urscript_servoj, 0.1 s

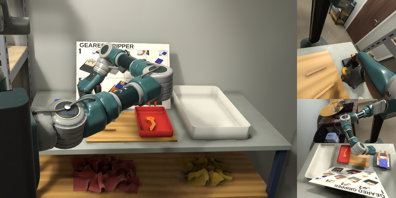R joints 112 74 -111 84 132 -93 -94, 448 -362 83, 1 0 -100, -25 97 0, 10, tips 15 30 124, 16 66 125, 6 44 67, -10 40 59, -21 40 54. Torso joints 583. Base. Camera -683 12 656, 80 -44 -41, -46 -89 7
servoj([1.9467, 1.2893, -1.9402, 1.4719, 2.3102, -1.6205, -1.6423])
rq_move(227)
set_thumb([0.015, 0.030, 0.124])
set_index([0.016, 0.066, 0.125])
set_middle([0.006, 0.044, 0.067])
set_ring([-0.010, 0.040, 0.059])
set_little([-0.021, 0.040, 0.054])
set_torso([0.583])
set_base([0.000, 0.000, 0.0000])

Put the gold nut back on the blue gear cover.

servoj([1.9317, 1.0468, -1.9460, 1.2812, 2.3457, -1.8121, -1.9250])
rq_move(255)
set_thumb([0.016, 0.044, 0.120])
set_index([0.017, 0.055, 0.122])
set_middle([0.006, 0.044, 0.064])
set_ring([-0.010, 0.041, 0.058])
set_little([-0.021, 0.041, 0.052])
set_base([0.000, 0.000, 0.0003])
